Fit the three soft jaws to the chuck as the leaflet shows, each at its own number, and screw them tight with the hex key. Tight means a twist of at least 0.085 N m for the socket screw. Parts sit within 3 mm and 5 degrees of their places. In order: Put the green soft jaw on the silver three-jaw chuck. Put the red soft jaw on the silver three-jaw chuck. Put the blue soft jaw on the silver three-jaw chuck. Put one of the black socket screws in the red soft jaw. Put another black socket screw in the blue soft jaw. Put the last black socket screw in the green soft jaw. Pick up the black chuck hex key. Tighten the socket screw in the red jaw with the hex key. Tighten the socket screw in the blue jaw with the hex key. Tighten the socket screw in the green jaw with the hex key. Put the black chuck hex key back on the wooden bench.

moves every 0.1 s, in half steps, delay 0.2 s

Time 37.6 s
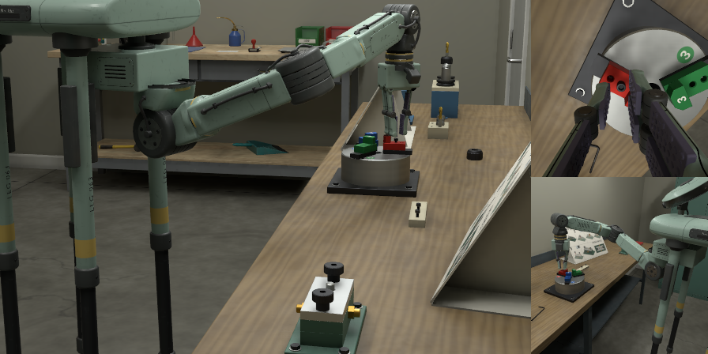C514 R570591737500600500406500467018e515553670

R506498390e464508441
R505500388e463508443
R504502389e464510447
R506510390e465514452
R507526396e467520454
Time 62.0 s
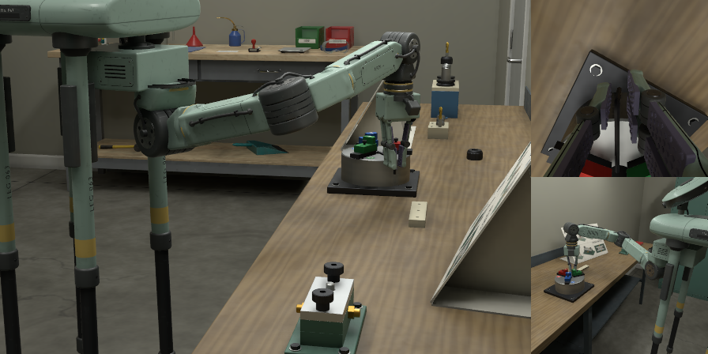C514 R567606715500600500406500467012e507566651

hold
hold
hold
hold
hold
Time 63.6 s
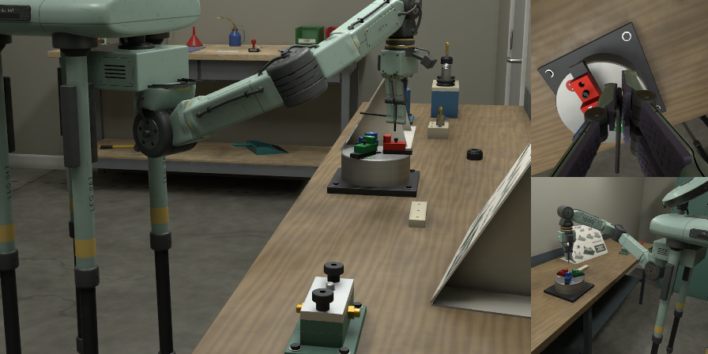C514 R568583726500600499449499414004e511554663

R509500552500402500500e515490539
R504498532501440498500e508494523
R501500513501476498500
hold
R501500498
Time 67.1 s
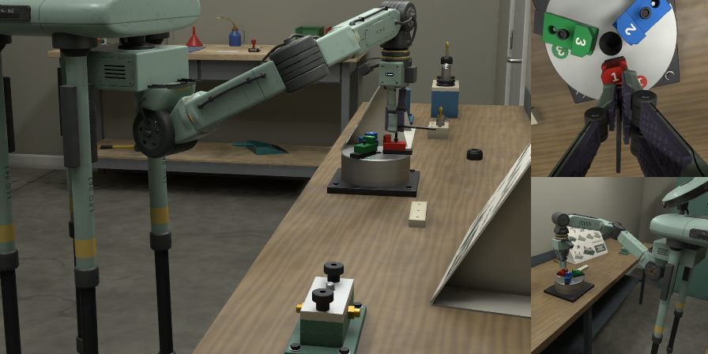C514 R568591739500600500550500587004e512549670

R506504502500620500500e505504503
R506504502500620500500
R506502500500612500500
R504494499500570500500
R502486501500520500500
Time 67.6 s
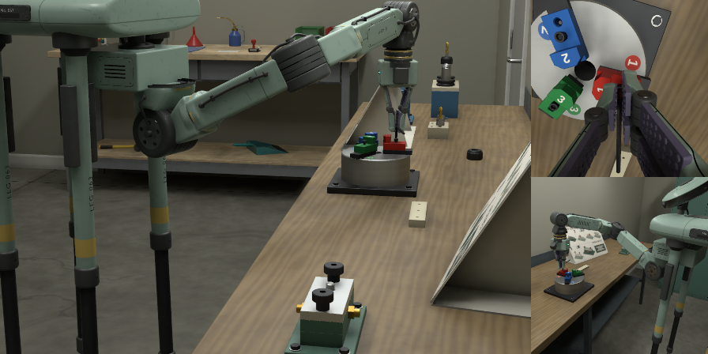C514 R569591740500600500600500496004e513549671

R498486499500456500500e499498502
R494494500501406498500e505514495
R494500498498382499500
R495500497498378499500e514530495
R495500497500380500500e510524494
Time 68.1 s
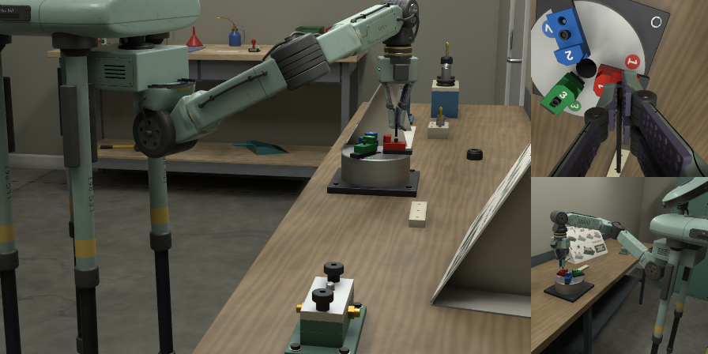C514 R569589740500600500598500520004e513548672

R495502497500378500500e502514492
R495502495499380502500
R498500493499380502500e509526496
R500500494500380500500
R502500494500378500500e505516497
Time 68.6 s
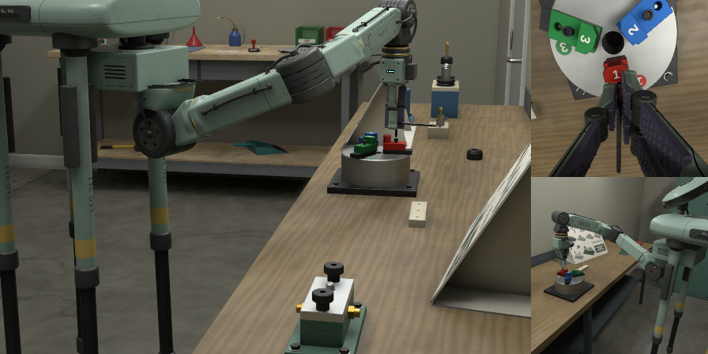C514 R568589739500600500527500596004e515554670

R502500494500376500500e497496497
R503500495500380500500e497498497
R505500495501380498500e501502498
R507502498501380498500e500498500
R507502498500378500500e501502502
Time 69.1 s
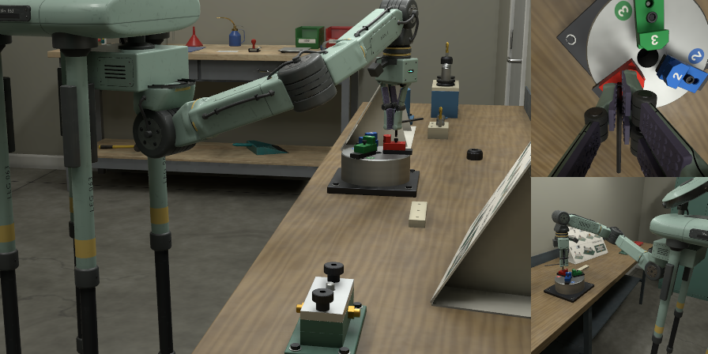C514 R568589737500600500419500559004e516558669

R504500499500380500500e501500502
R506500502500380500500e499496502
R506500502501376498500
R505500503501378498500e501498504
R505500503500378500500e498492506
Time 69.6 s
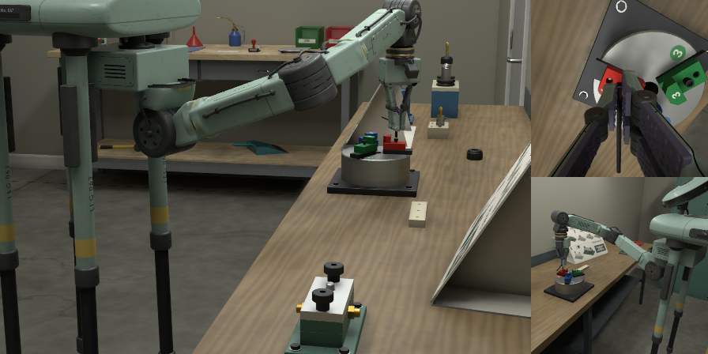C514 R570589737500600500407500464004e517557670

R503498505500380500500
R502500507500380500500e503502505
R502502507501380498500e499492504
R500500506501386498500
R499508504500428500500e506512502
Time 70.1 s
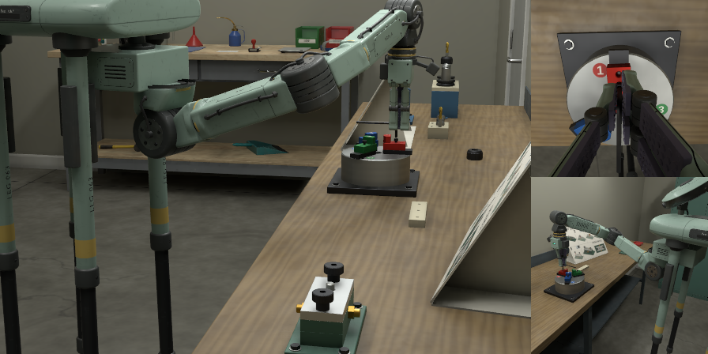C514 R571589738500600500490500400004e518558671

R500516500499478502500e502506499
R501512498500544500500e495494495
R500504494500594500500e491484494
R500504494500618500500
R498504493500622500500e487478493
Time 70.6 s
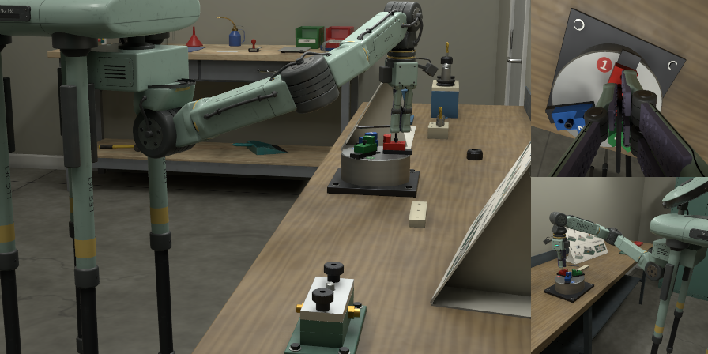C514 R571591738500600500511500401004e518558671

R498504493500624500500
R495504495499624502500
R495504497499622502500
R495504497499622502500e486474498
R494504498500622500500
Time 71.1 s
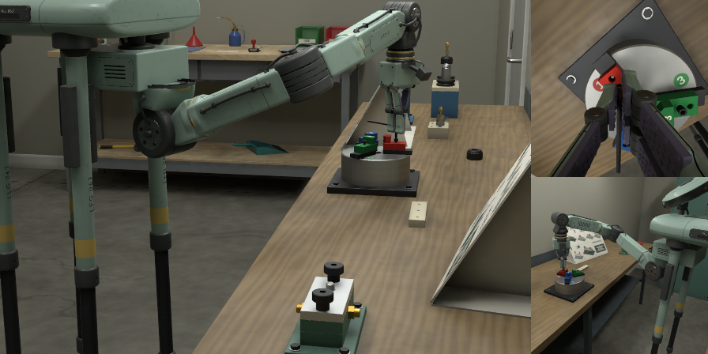C514 R570591737500600500416501445004e515554669

R494504500500622500500e494488498
R494504500499622502500
R495504503499622502500e502506499
R495504505500624500500
R497504505500624500500e502502501
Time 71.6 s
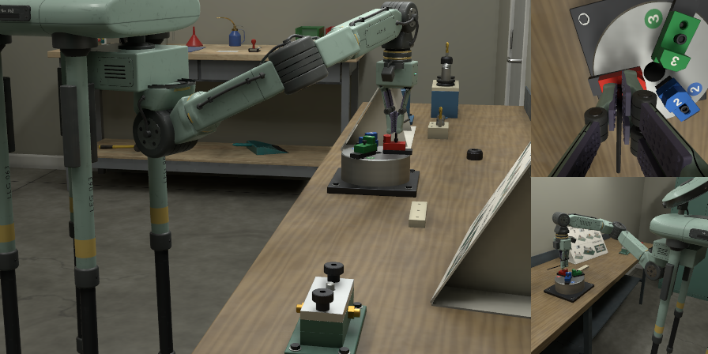C514 R569591737500600500413500550004e512549669

R498504506502624501500
R498504506501622502500e505506503
R500504506500622500500e505506505
R502504507500622500500
R503504505500624500500e505504505
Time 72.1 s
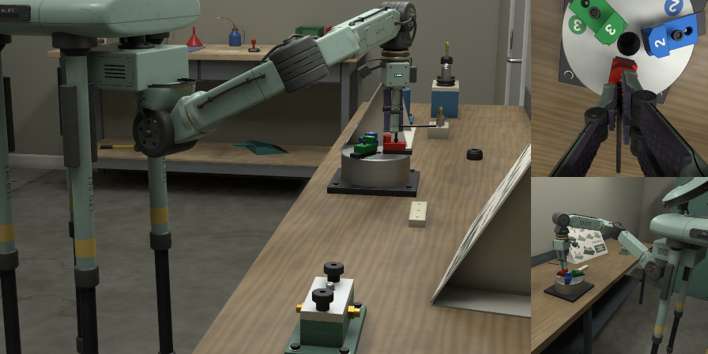C514 R568591738500600500506500600004e512549669

R505504505502624501500
R505504503502624501500e507506504
R506504502500624500500
R508504500500622500500
R506504500500614500500
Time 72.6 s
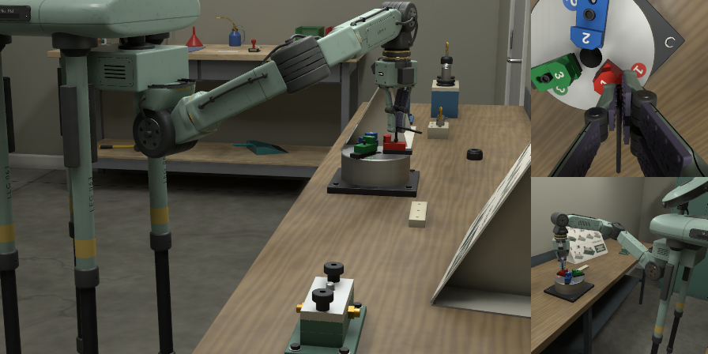C514 R569591740500600500592500539004e513549671

R504504499500572500500
R502504499500530500500
hold
hold
R500494500e497492503
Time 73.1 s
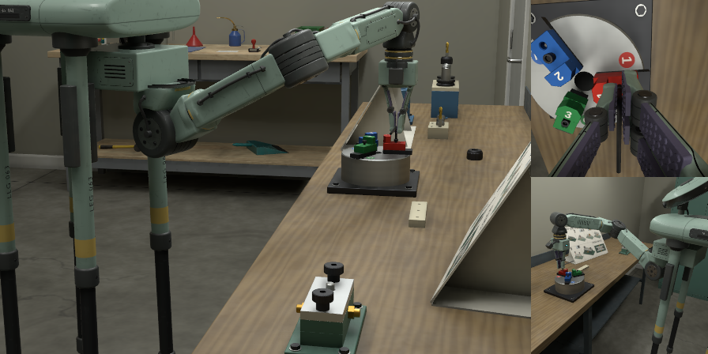C514 R570591740500600500597500475004e512546672

R500486500500492500500e497490505
R498486499500450500500e502504501
R494494498500406500500e509520496
R494500498500384500500
R494500498500380500500e514530493
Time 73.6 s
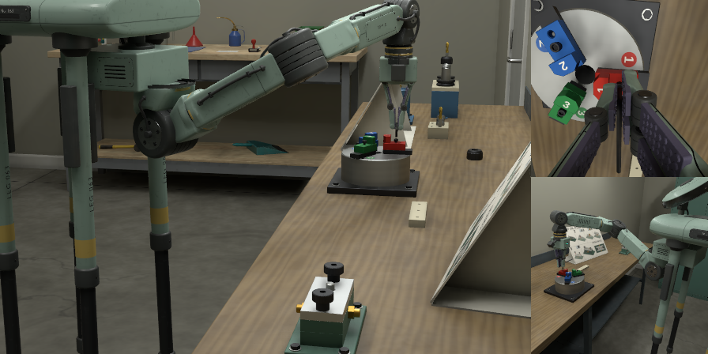C514 R569589740500600500600500498004e512546672

R494500498500380500500
R495500497498376499500e512528495
R498502493498380499500
R498502493500378500500e509526496
R498502493500378500500
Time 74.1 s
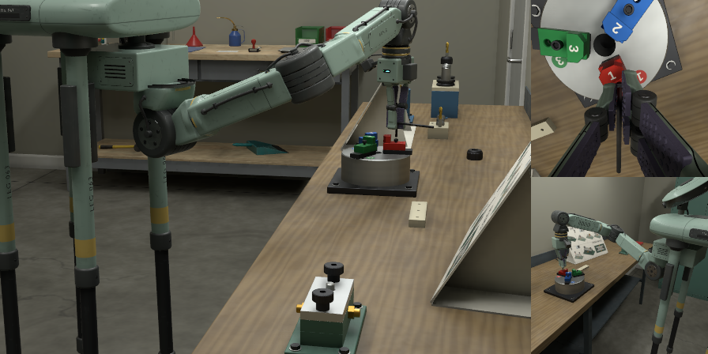C514 R568589739500600500547500588004e515554670

R500500494500378500500e499500498
R502500494498378499500e497496497
R503498495498378499500e502504501
R505500495500376500500e500498500
R507502496500378500500e500498500
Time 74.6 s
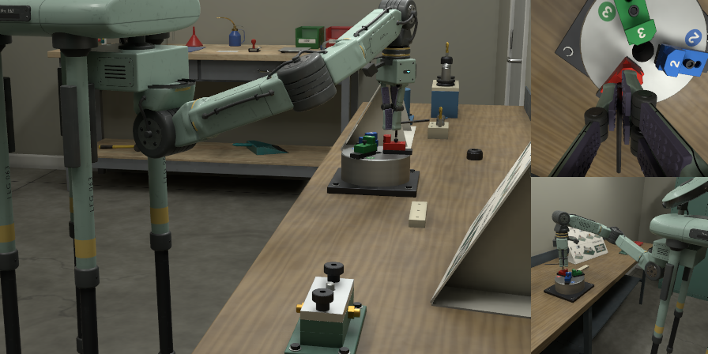C514 R568589737500600500443500582004e516557669

R507500498500380500500e502506501
R506500500500380500500e499498502
R506500502500378500500e501498504
R506500502500380500500e503502505
R505500503500376500500e501496504
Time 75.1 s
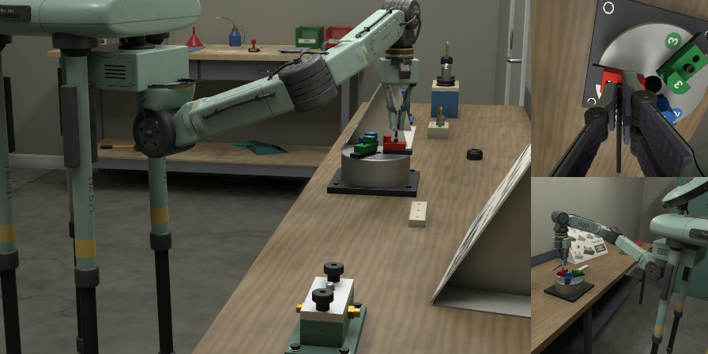C514 R570589737500600500401500486004e517558670

R505500503500380500500e503500505
R504500507501380498500e507508506
R502502507500376500500e501498504
R500500506500378500500e501498504
R498500506500384500500e505508505
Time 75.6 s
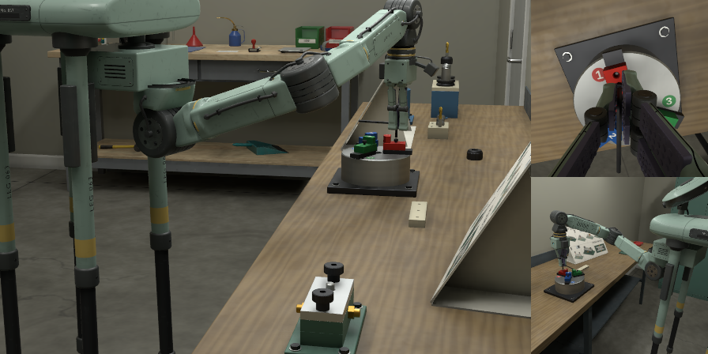C514 R571589738500600500468500405004e518558671

R499508504500428500500
R499514502500480500500
R501510498500544500500
R502506494500594500500e491484494
R500504492502620501500
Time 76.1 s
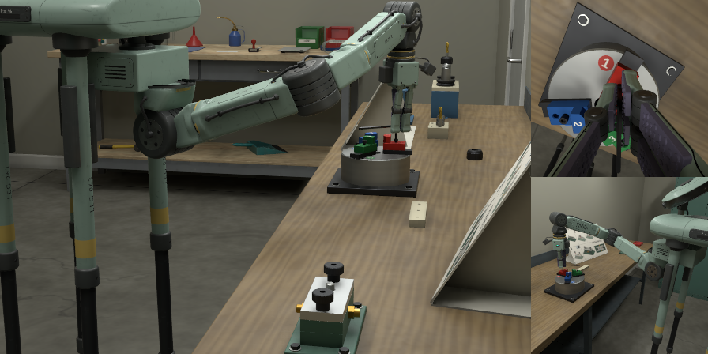C514 R571591739500600500528500404004e518560672

R498504493500624500500e486474492
R498504493499622502500
R495504495499620502500
R495504497499620502500
R495504497500622500500e488476497
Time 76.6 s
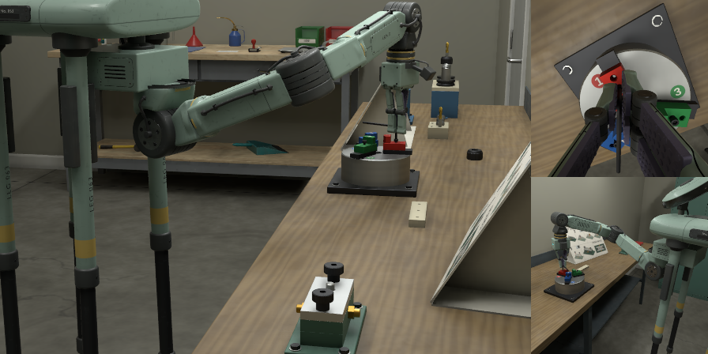C514 R571591737500600501430500429004e516555670

R494504498500624500500
R494504500500624500500
R494504500499620502500e496490501
R495504503499622502500
R495504505499622502500e502502501
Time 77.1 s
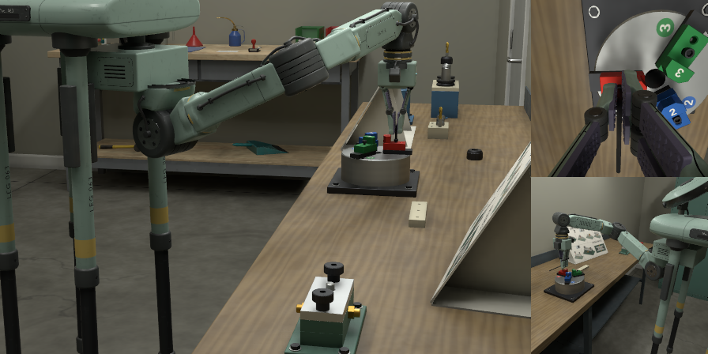C514 R569591737501600500405501532004e512550669

R497504505500624500500
R498504506500620500500e503506503
R498504506500624500500
R500504506502622501500e507508504
R502504507502620501500
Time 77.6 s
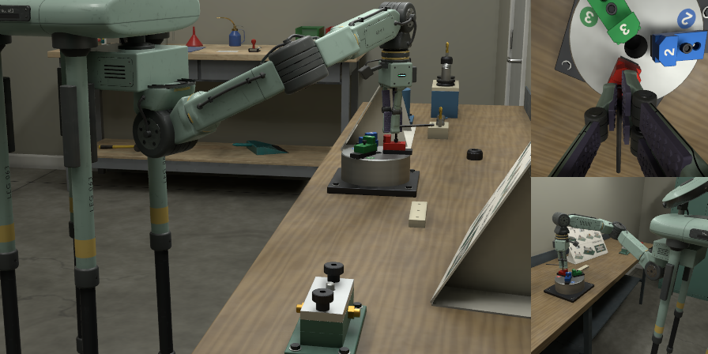C514 R568591738500600500487500599004e512549669

R505504505500622500500
R505504505500624500500e504502507
R505504503500624500500
R506504502502622501500
R506504500500622500500e503500503
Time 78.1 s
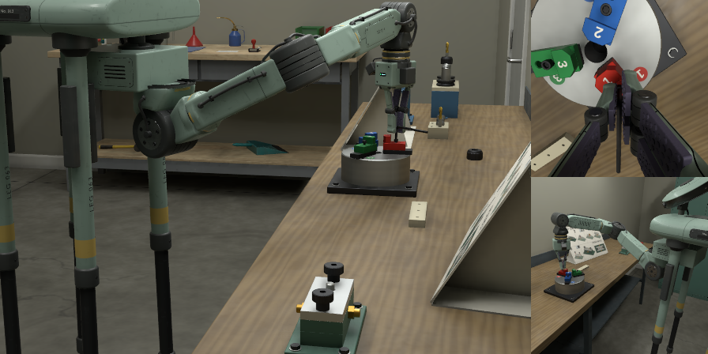C514 R568591740500600499582500557004e513548671

R506502500500614500500
R504494499500574500500
R502486499500520500500
R498486499500456500500
R496492501500406500500
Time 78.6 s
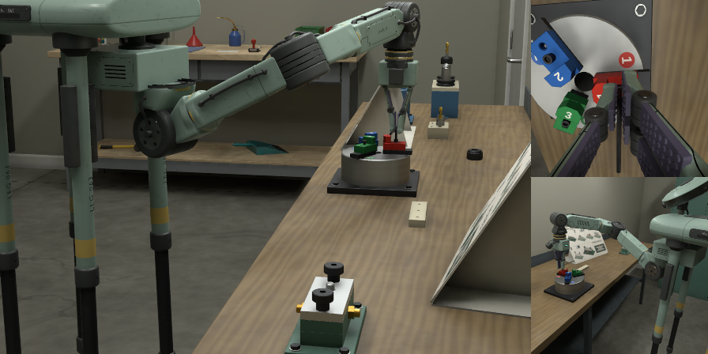C514 R570591740500600500596500473004e513547672

R494500500500384500500
R494502498500378500500e510526494
R493502496500378500500e503512495
R493500494498380499500e503512495
R497500495500380500500e507520496
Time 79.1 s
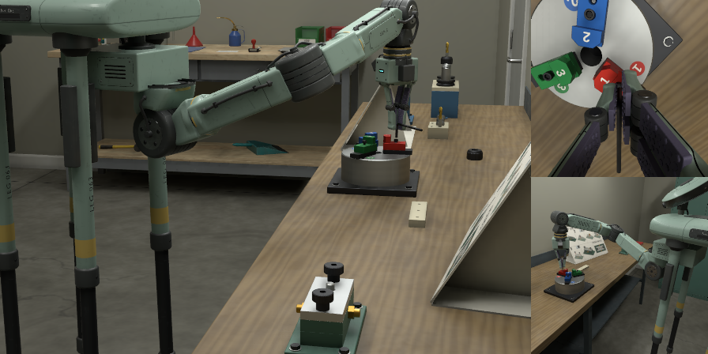C514 R569589740500600500582500558004e515553671

R500500494500380500500
R500500494500380500500e507522498
R500500494498380499500e497498497
R502500494498380499500e498496499
R503500495500378500500e502506499
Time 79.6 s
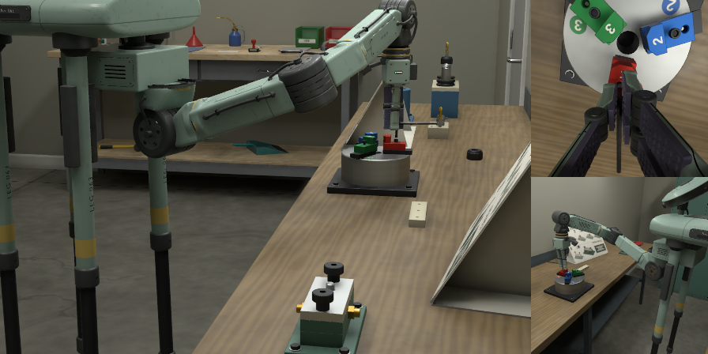C514 R568589738500600500486500599004e517558669

R505502495500380500500e504510499
R505502495500378500500e496492499
R507500498500378500500e498492501
R506498500500380500500
R506500502500378500500e501498504
